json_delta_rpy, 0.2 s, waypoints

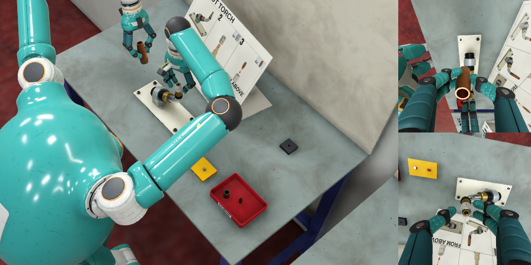R 445 77 999, 0 0 -100, -29 96 0, 30, tips 0 -24 145, 12 23 146, -12 23 147. L 414 243 1027, 0 -26 -97, 100 0 0, 13, tips 0 16 145, 12 -12 146, -12 -16 146. Base. Camera -132 -826 2233, 35 47 -81, 82 -57 2

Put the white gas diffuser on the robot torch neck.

{"right": {"position": {"x": 0.3, "y": -1.7, "z": 13.4}, "rotation": {"roll": 0.0, "pitch": 0.0, "yaw": 1.1}, "grip": 0.23, "thumb": {"thumb_x": 0.0, "thumb_y": 0.5, "thumb_z": 0.0}, "index": {"index_x": 0.0, "index_y": 0.7, "index_z": -0.1}, "middle": {"middle_x": 0.0, "middle_y": 0.3, "middle_z": 0.0}}, "left": {"position": {"x": -0.1, "y": 0.0, "z": 0.4}, "grip": 0.00, "thumb": {"thumb_x": 0.0, "thumb_y": -30.0, "thumb_z": -16.1}, "index": {"index_x": 0.0, "index_y": 21.0, "index_z": -10.0}, "middle": {"middle_x": 0.0, "middle_y": 30.0, "middle_z": -16.0}}}
